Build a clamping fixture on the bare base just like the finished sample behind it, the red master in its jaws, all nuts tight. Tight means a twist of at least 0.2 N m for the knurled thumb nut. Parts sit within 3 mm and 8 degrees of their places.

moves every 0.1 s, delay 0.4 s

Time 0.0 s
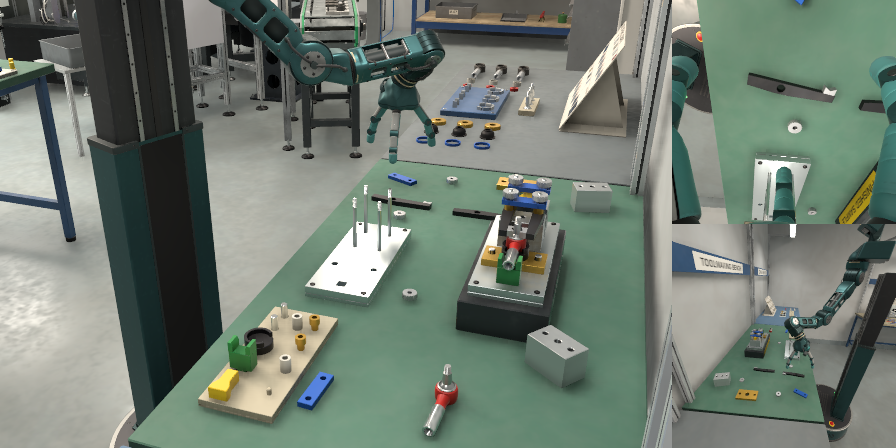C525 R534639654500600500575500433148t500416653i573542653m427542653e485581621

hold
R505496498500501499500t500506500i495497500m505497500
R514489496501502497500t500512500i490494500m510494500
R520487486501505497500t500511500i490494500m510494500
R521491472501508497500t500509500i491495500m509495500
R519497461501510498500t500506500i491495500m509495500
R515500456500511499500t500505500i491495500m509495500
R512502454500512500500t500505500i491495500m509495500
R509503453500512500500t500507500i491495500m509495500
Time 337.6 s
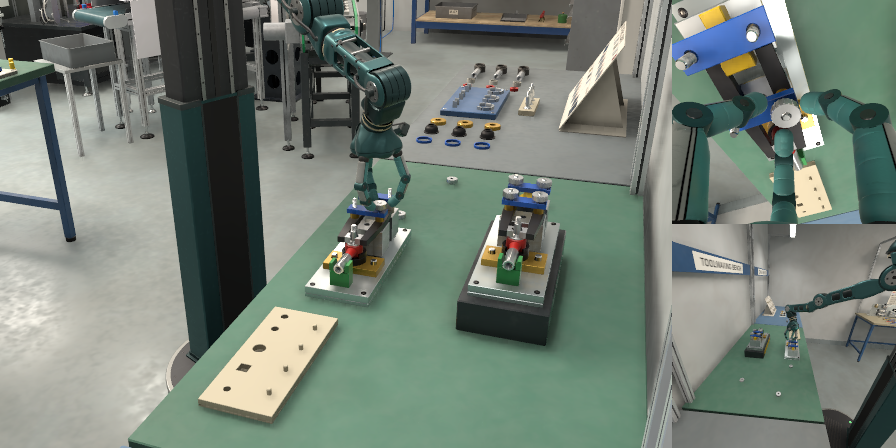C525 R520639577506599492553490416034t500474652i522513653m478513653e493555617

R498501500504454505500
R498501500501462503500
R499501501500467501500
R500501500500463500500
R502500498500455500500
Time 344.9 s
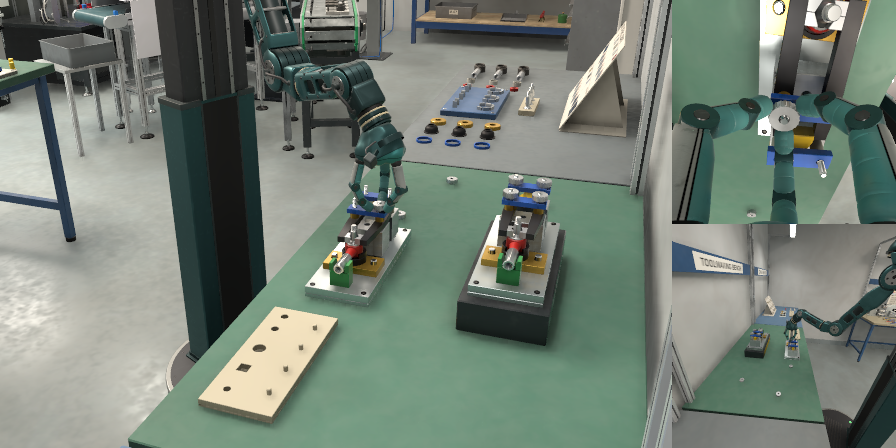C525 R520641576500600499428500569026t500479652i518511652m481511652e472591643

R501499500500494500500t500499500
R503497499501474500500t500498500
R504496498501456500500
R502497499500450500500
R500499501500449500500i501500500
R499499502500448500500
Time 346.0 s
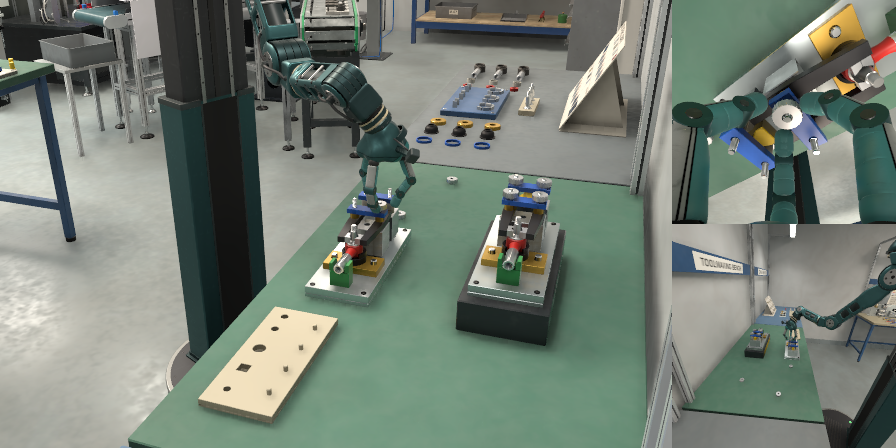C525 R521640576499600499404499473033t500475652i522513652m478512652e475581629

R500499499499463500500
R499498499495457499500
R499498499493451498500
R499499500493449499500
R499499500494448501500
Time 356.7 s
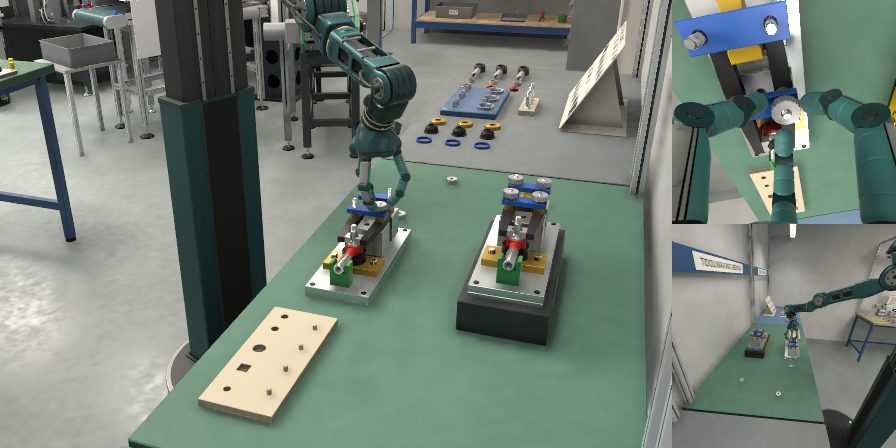C525 R520640576506600492569490428034t500474653i522513652m478512653e494555619

R499501500502451503500
R500501499500450501500
R502502499500448500500
R504503500500449500500
R503503500499467500500
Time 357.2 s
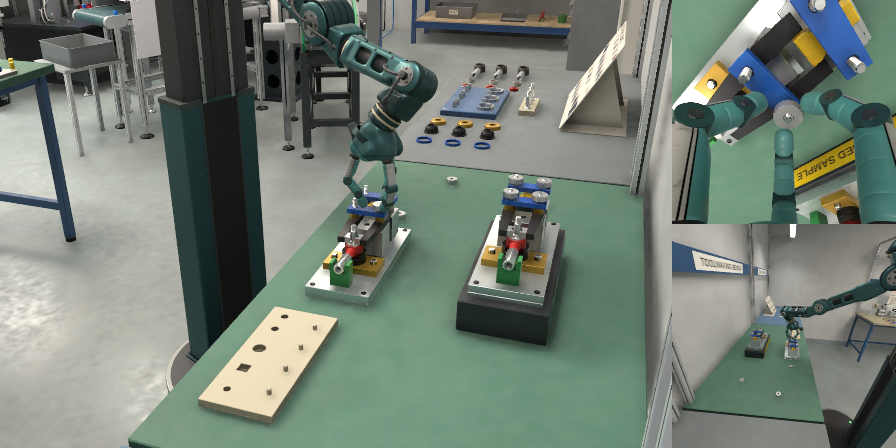C525 R519640576500600500599500515034t500474653i522513652m478512653e493569629

R502504501499488500500
R501503501500498500500
hold
hold
R500500500
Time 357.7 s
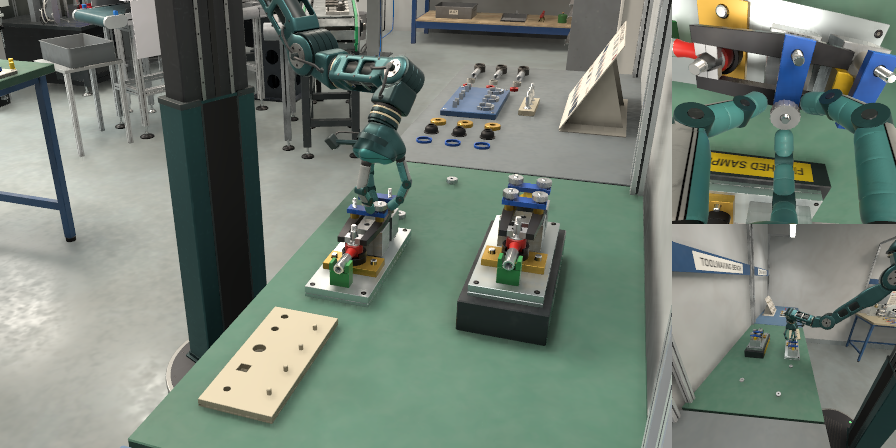C525 R520641576500600500560500580034t500474653i522513652m478513653e486582639

Rt500503500i498499501m503498500
Rt500509500i494496501m505497500
Rt500506500i491495500m505497500
Rt500506499i494497499m505497499
Rt500505498i493496497m506497498
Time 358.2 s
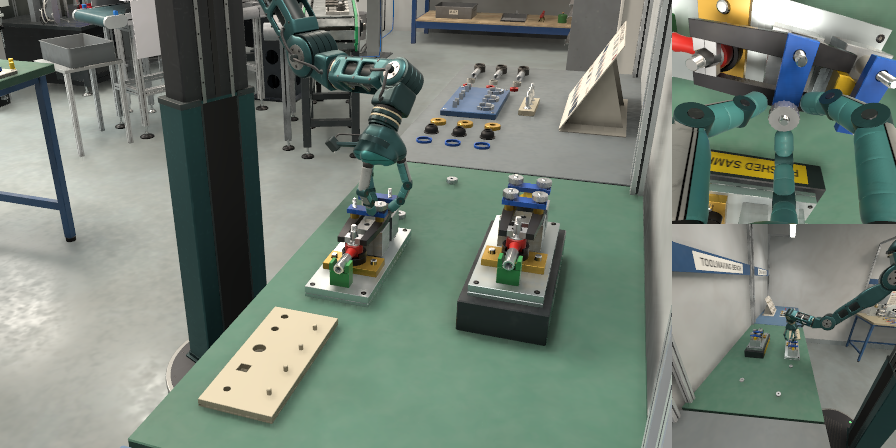C525 R520641576500600500559500580033t500475653i522513652m479512653e486582639

Rt500516492i481489488m518489489
Rt500525486i469482478m529483480
Rt500528483i465480473m532481475
R499499500500502500500t500528483m531482477
R497498500499519500500
R494496500499539500500m529483478
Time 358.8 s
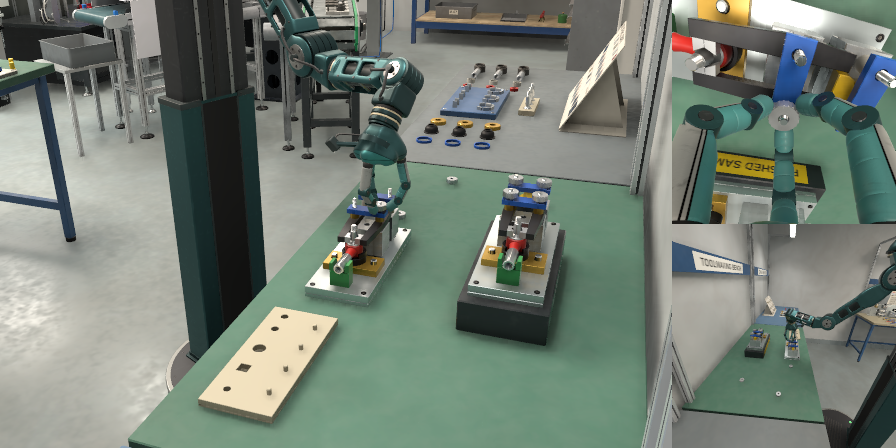C525 R520642576500600500560500580022t500481653i518510653m484509652e487582639

R494496501500549500500i468481474
R495496501500551500500i469481475m531482476
R496496502498552499500
R497497502497552497500
R497497502497552495500
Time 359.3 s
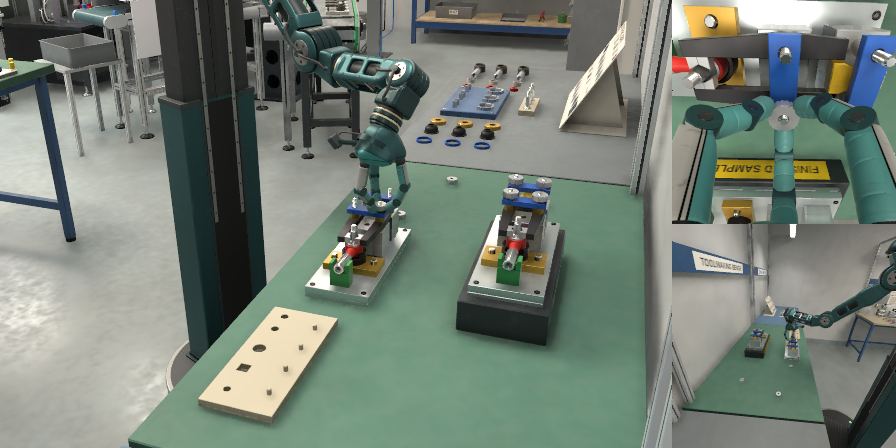C525 R520642576501600500585499552019t500482652i515509652m484509652e492574633

R498497502497553494500
R499496502499552494500
R500496502501552494500t500525486i467480474
R500497502503552495500
R500497501504552496500e484505492
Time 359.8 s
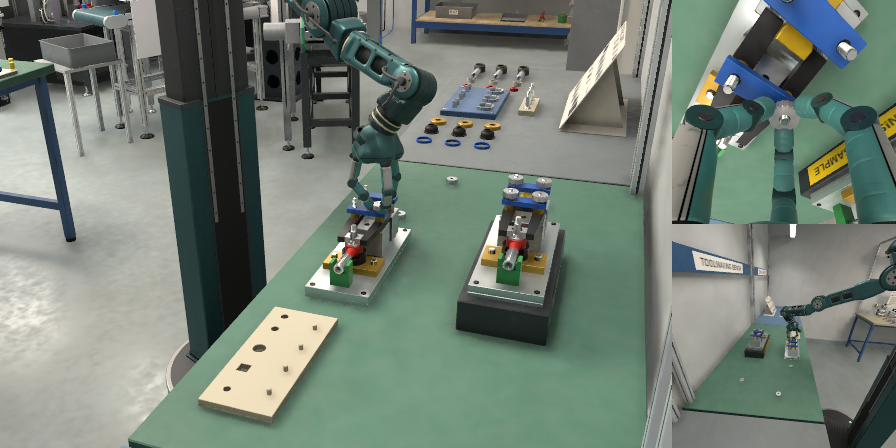C525 R520642576505600492587492451019t500483651i517510653m484509652e495556620

R501497502506552497500
R501498502507552499500
R501497502507549500500
R501496503505546500500
R501496503503545500500
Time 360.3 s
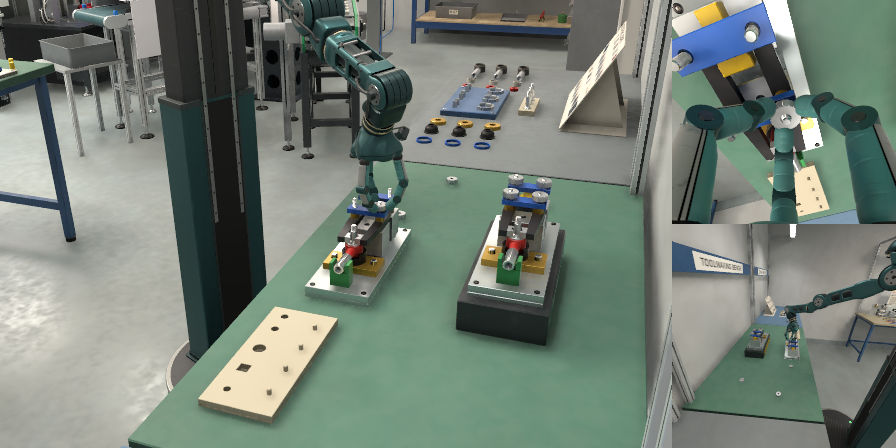C525 R520642576504600492519491402019t500483651i517510653m485509652e488558616

R501497502502548499500
R501498501501546499500
R501498500500538499500
R500498499500533499500
R501499499499531499500t500526485i467480474m530482478
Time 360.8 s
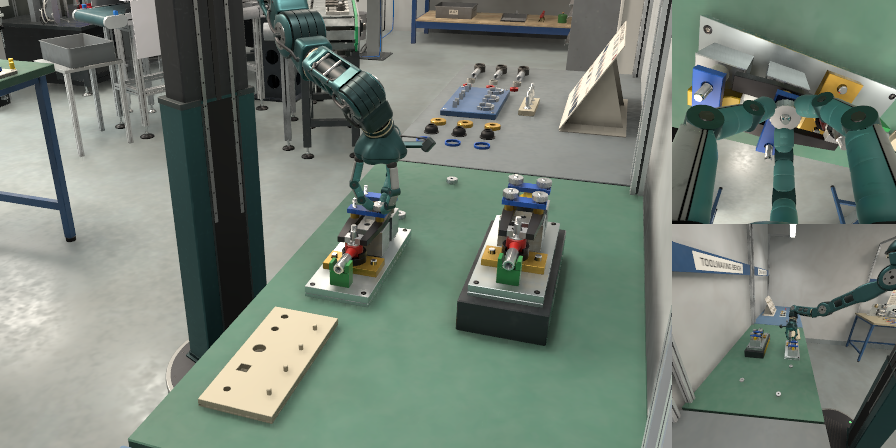C525 R520642576499600499436499423019t500483652i516510653m485509652e478573622

R501498500499530499500
R501498500499530499500
R500499500500531500500i467480474m531482477
R498499499500531500500i466479473
R497500501500524500500t500523486i466479473m532481475
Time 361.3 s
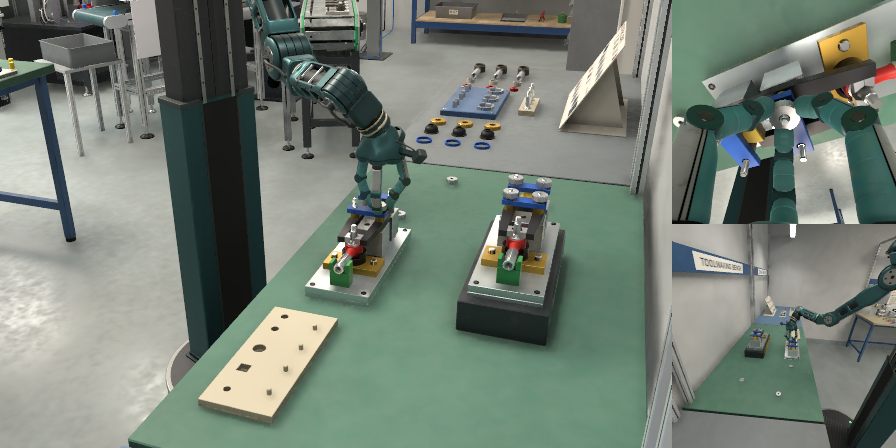C525 R521642576499600500402499478019t500482652i516509652m484509652e473584632

hold
R498500500499503500500i467480474m532481475
R499500500
hold
Rt500513494i482489489m518490490
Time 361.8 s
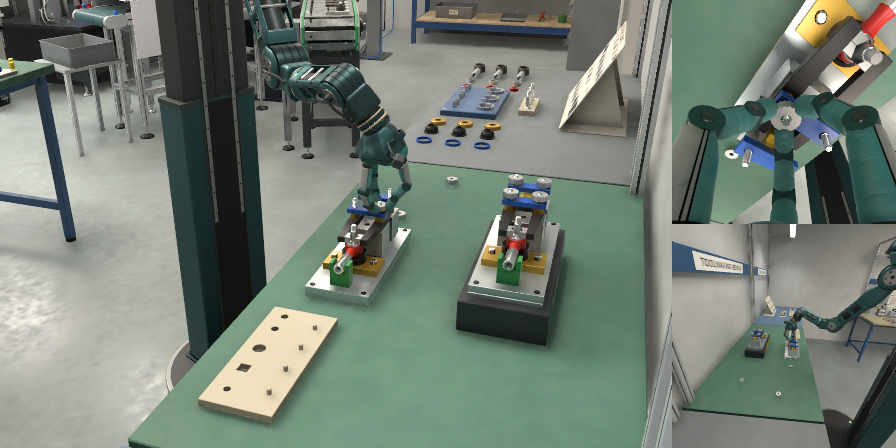C525 R521641576500600500403500526019t500484652i516509652m484509652e472588638

Rt500501500i499500500m501500500
Rt500499500i501500500m499500500
Rt500499500i501501500m499501500
Rt500499499i501501499m499501499
Rt500499499i502501499m498501499
Rt500497499i503502500m497502500
Rm498501500
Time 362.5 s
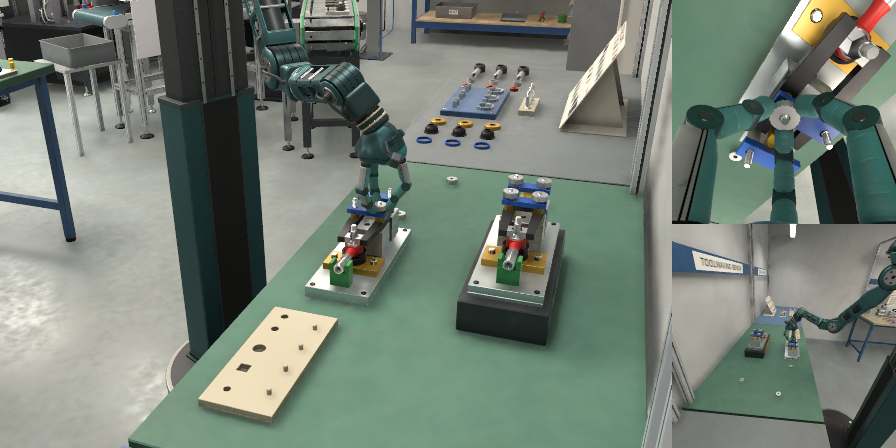C525 R521641576500600499404500526024t500480653i518510653m482511653e472589638

hold
Rt500499500
R500495500t500499501
R500487500t500499501
R500485500
Rt500499500
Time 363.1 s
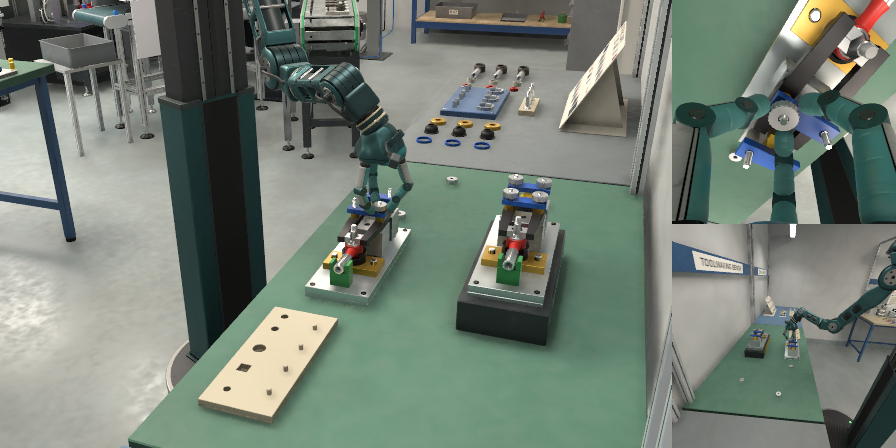C525 R520641576500600499404500527031t500477652i521512652m479512652e472589638

R500498500
hold
hold
R504491508500499500500t500498500i502501500m498501500
R509483519500496500500
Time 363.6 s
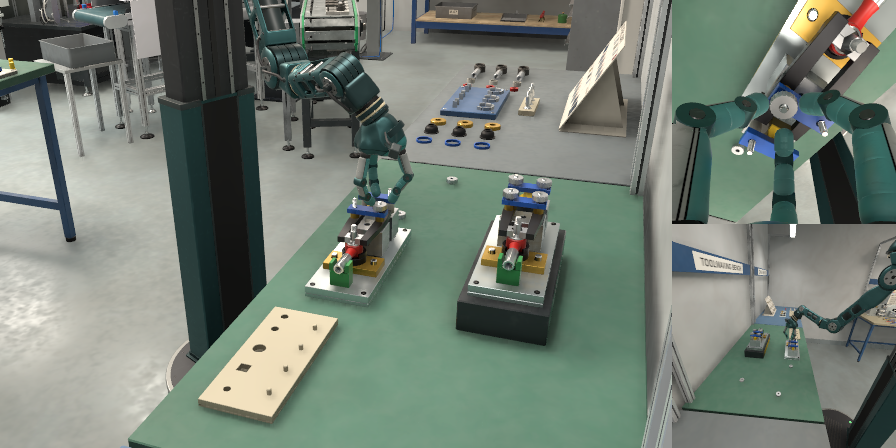C525 R520637576500600499404500527032t500475652i521512652m479512652e472588638

R518485535500492500500
R525492549500488500500
R529498557498486498500
R530501559494485494500
R528504559487484485500
R525503556482482478500
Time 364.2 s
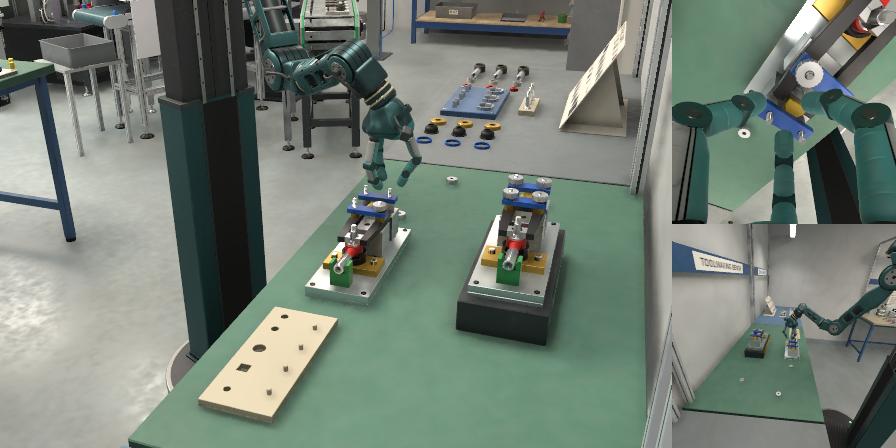C525 R527631590500600499401501516036t500473652i523513652m477513652e473592645

R518501545480472481500
R512501531479463489500
R511502522478458495500
R511503519477458498500
R510503518476459500500
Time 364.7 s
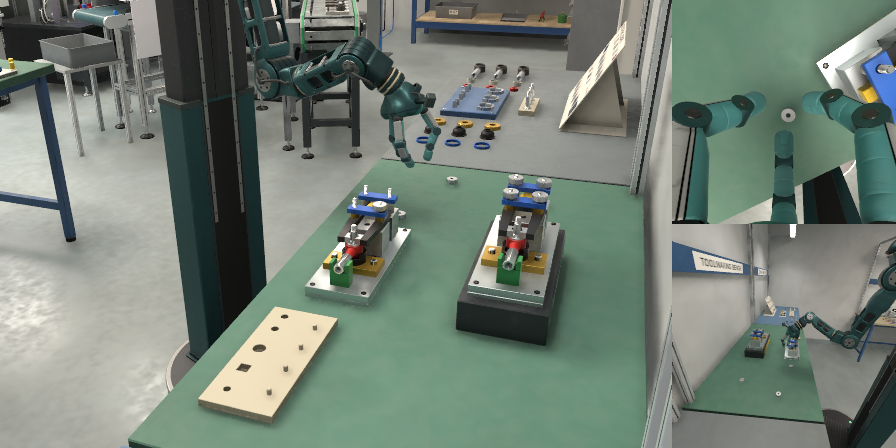C525 R542632619529593479406524476036t500473652i523513652m477513652e461602669

R509502518474460501500
R508500517473460503500
R507500516472461505500
R508500515472462506500
R509501515471462508500
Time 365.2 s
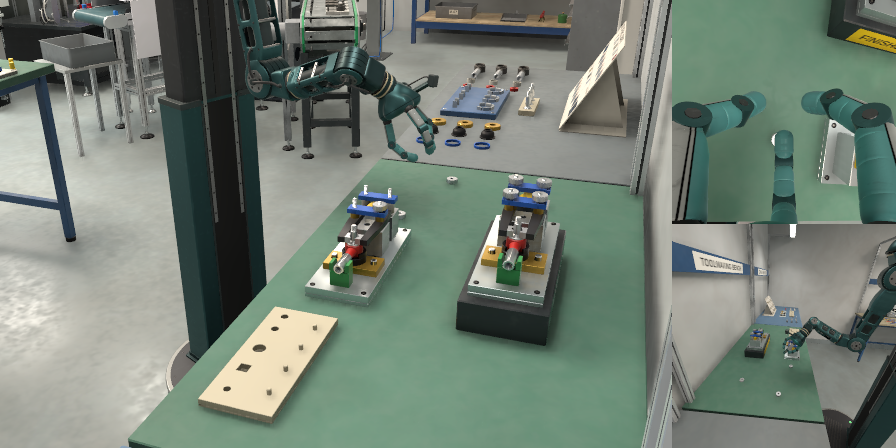C525 R548633631553580472454500411036t500473652i523513652m477513652e459602672

R508501514471463510500
R508500515471463511500
R508499515471464511500
R507500515471464511500
R507501514470464511500
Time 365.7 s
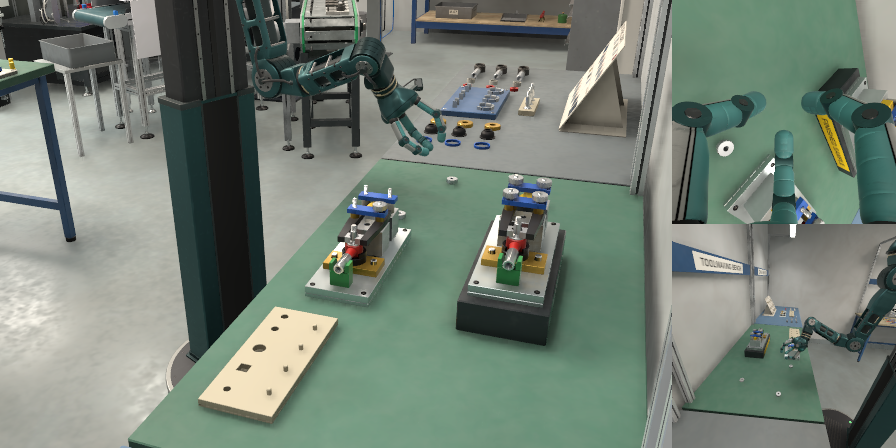C525 R552633639564572474524448418036t500473652i523513652m477513652e464601672

R508501514470464510500
R508500514470464510500
R507500514470464510500
R507500515470464510500
R507501515470464510500
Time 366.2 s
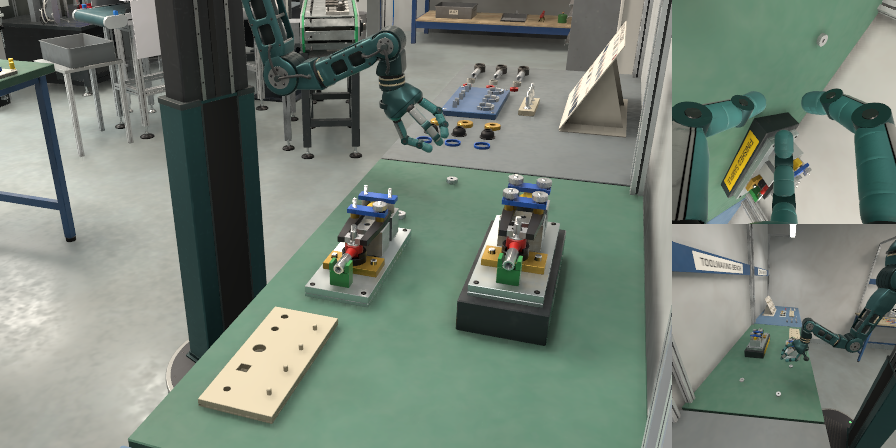C525 R556633647567571479571430489036t500473652i523513652m477513652e469601675

R507500514471463511500
R507500514472463511500
R508500515473463511500
R508501515474462512500
R508501515475461515500
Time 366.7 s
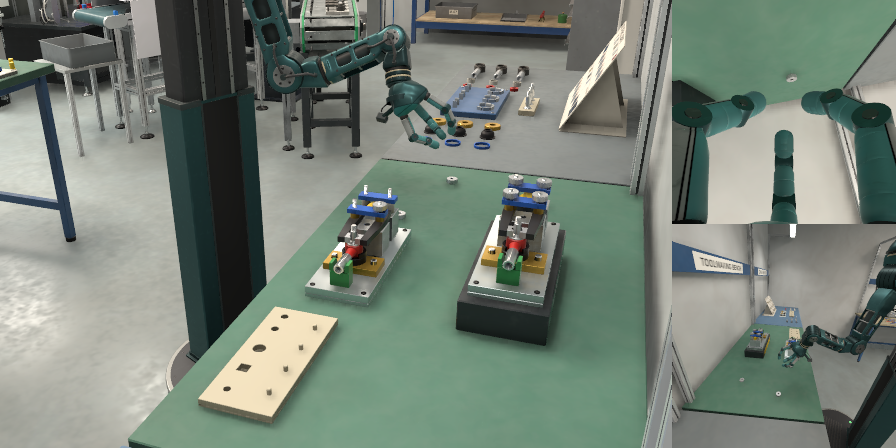C525 R560633655566574485559461571036t500473652i523513652m477513652e469601680

R509501515477461517500
R510503516480460517500
R509506516483459518500
R509508515486459520500
R509511514488459520500
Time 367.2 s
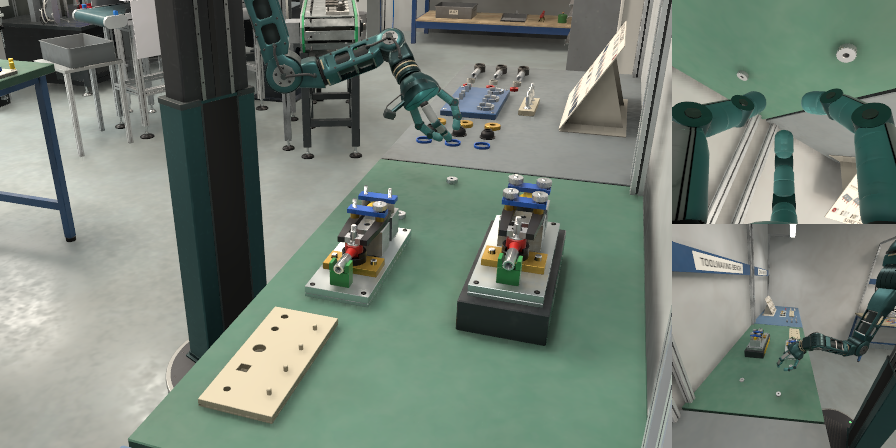C525 R564634664554584492496512599036t500473652i523513652m477513652e468601682

R509516513491459521500
R509522512494461523500
R508537512498473520500
R507550510500487514500
R503547507501495507500
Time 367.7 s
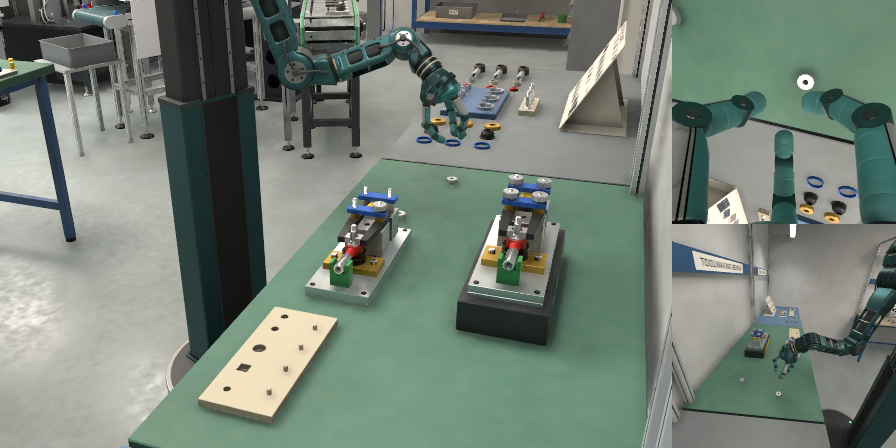C525 R568640673522598499423518561036t500473652i523513652m477513652e477598682

R500535503
R498518500
R498506500
hold
hold
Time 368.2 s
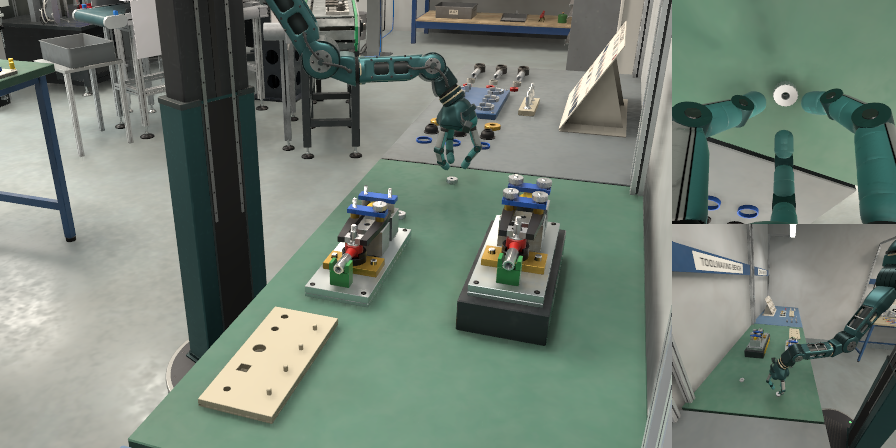C525 R571662677499600501407499538036t500473652i523513652m477513652e490593682

R501506499499500500500
R501513499
R500514500
R499512500
R500507500
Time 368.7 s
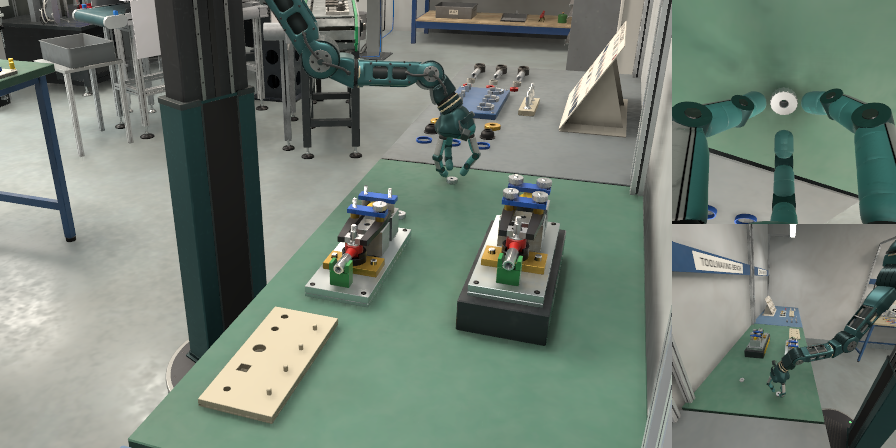C525 R570664677500600500408500538036t500473652i523513652m477513652e490593682

hold
R500500500
hold
Rt500503500i498499500m502499500
Rt500505500i496498500m504498500
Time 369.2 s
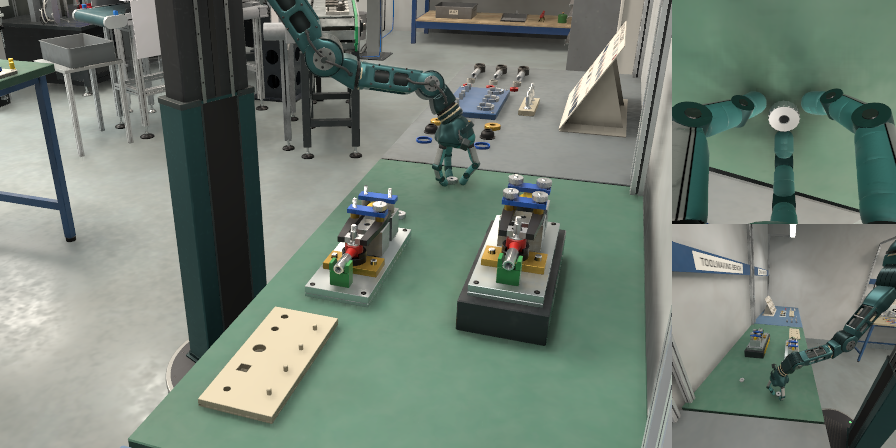C525 R570669677500600500408500538036t500474652i523513652m477513652e491592682

hold
Rt500505500i496498500m504498500
Rt500505500i496498500m504498500
Rt500505500i496498500
Rt500499500i496497500m499500500
Rt500507496i491495495m509495495
Rt500515492i481489489m519489489
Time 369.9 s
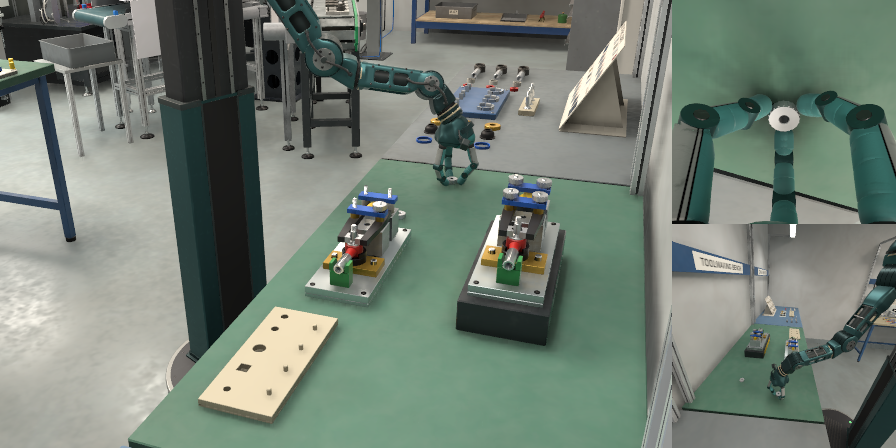C525 R570669677500600500408500538024t500481653i518510653m482510653e491592682

Rt500519490i478488486m523487486
Rt500518491
Ri479488486m522487487
Rt500518491i478487486
Rm523486486
Rt500519490i478487485
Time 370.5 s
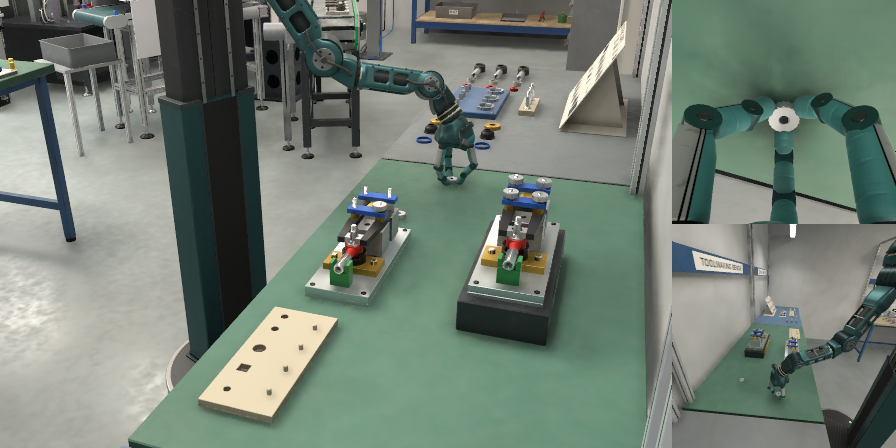C525 R570669677500600500408500538020t500482651i516509652m483510651e491592682

R500498500i477487485m524486485
R500489500t500520490
R500479500i476486484m524485484
R500474500
R499476500
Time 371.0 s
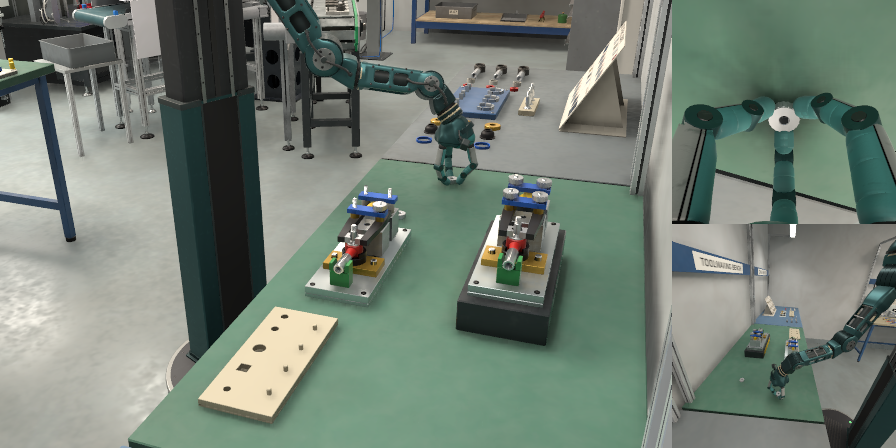C525 R570669677500600500408500538020t500482651i515509652m483510651e491592682

R499485500
hold
hold
hold
hold
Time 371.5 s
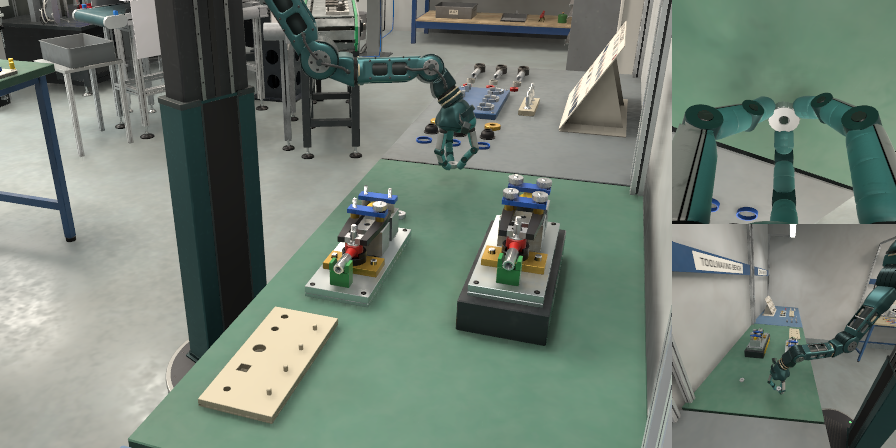C525 R570658677500600500408500538020t500482652i515509652m483510651e488594682

hold
B496500500
B487500500
B478500499
B478500499
B488500499
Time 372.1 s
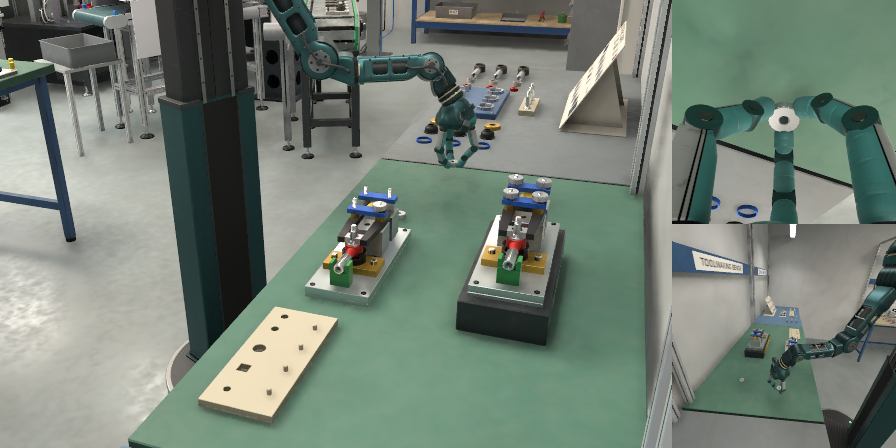C525 R570658677500600500408500538020t500482652i515509652m483510651e488593682

hold
hold
Rm524485484
Rm524485484
Rm524485484
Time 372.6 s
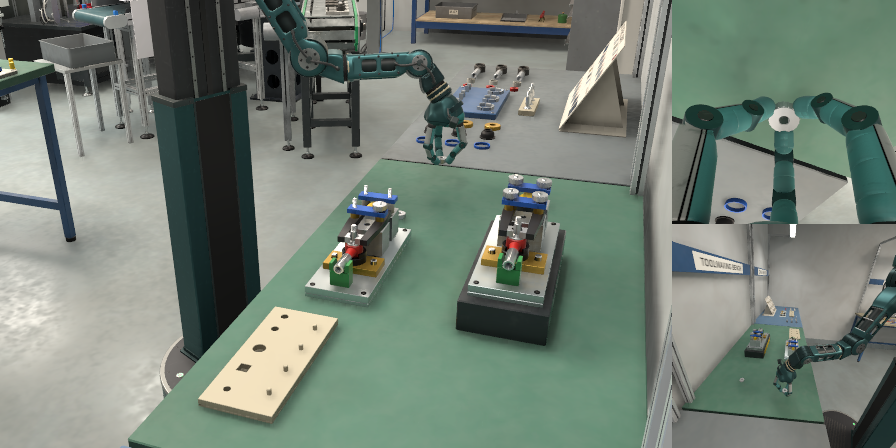C525 R563657684500600499408501538020t500482652i515509652m483510651e482593688

Rm524485484
Rm524484484
Rm524484484
Rm524484484
R500499498m524484484
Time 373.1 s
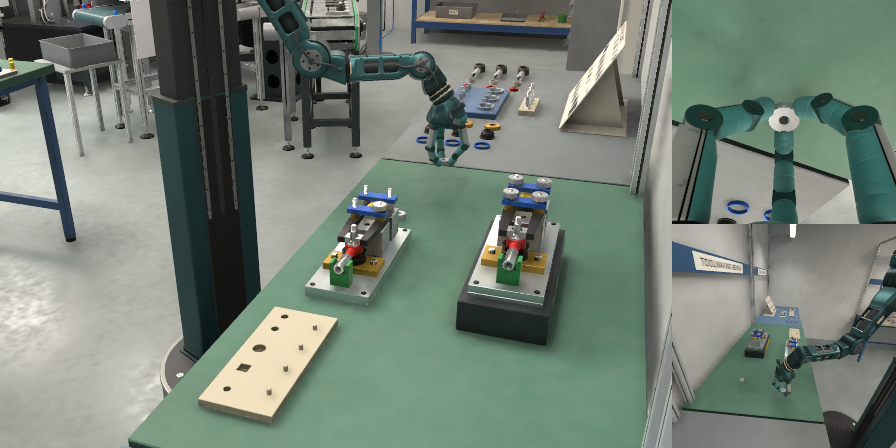C525 R565658682500600500408500538020t500482652i515509652m483510651e483593687

R496489494500502500500m524484484
R490480487500504500500m524484484
R483478473500506500500m524484484
R478481461500508500500m524484484
R476485454500510501500m524484484
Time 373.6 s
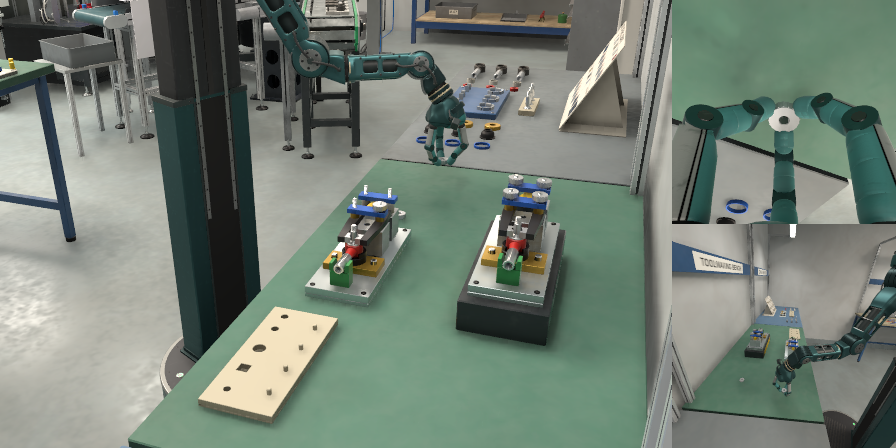C525 R564658682500600500408500539020t500482652i515509652m483510651e482594687

R475488454500511501500m524484484
R474490455500511500500m524484484
R474490455499511500500m524484484
R475489455499511501500m524484484
R474489454500511501500m524484484
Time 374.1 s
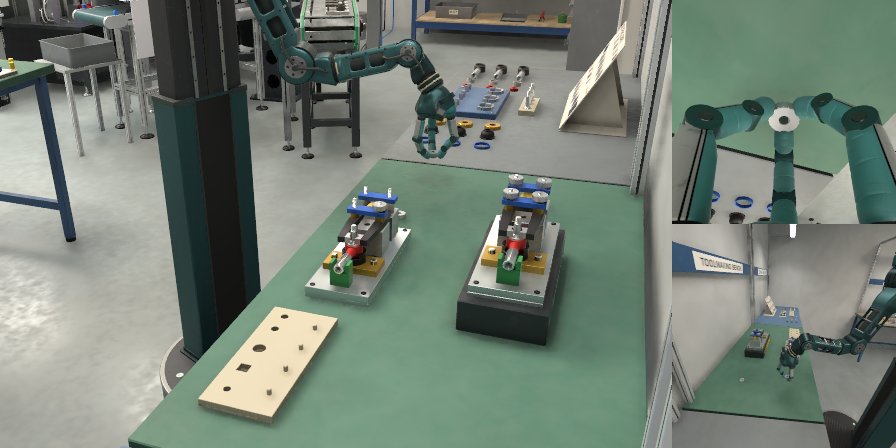C525 R554647663500600500414500552020t500482652i515509652m483510651e474597681

R474490454500511501500m524484484
R475490454499511501500m524484484
R475489454499511500500m523484484
R474488454499511500500m523484484
R474489455499511500500m523484484
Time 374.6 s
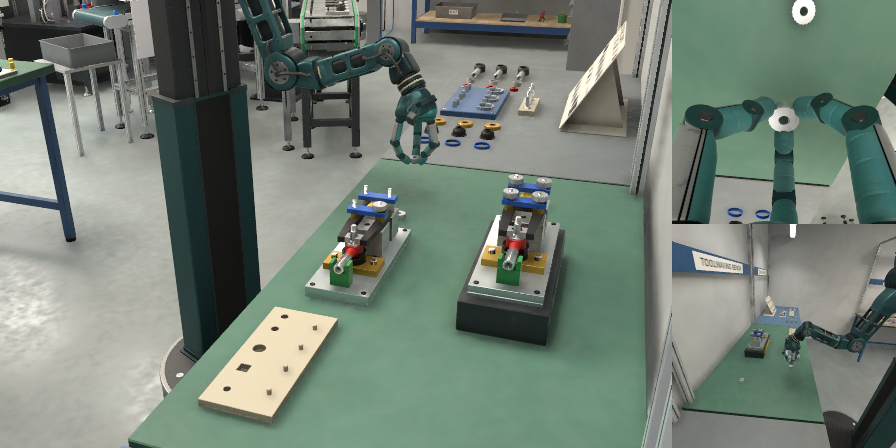C525 R539641636500600501428499570020t500482652i515509652m483510651e468599675

R474489454499511501500m523484484
R475489454500511501500m523484484
R475489454500511500500m523484484
R474490455499510500500m523484484
R474492455499510501500m523484484
